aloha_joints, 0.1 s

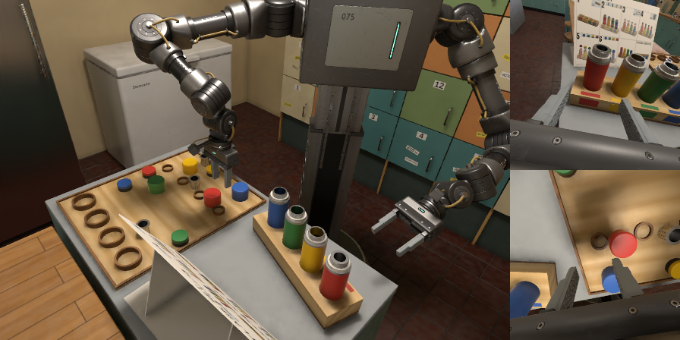R joints 82 64 -119 126 -61 -24 8, 329 -391 906, 0 0 -100, -65 -76 0, 51. L joints 25 34 -51 99 -21 -10 41, 544 71 931, 51 -77 -37, -83 -56 0, 74. Torso joints 856. Base. Camera 1185 -211 1550, -82 -7 -57, -11 99 3
[0.444, 0.596, -0.898, 1.724, -0.369, -0.172, 0.708, 0.67, 1.427, 1.113, -2.071, 2.203, -1.073, -0.410, 0.143, 0.46, 0.856, 0.000, 0.000, 0.000]

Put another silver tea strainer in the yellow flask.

[0.444, 0.596, -0.898, 1.724, -0.369, -0.173, 0.708, 0.67, 1.356, 1.277, -2.091, 2.199, -0.980, -0.455, -0.059, 0.46, 0.856, 0.000, 0.000, 0.000]
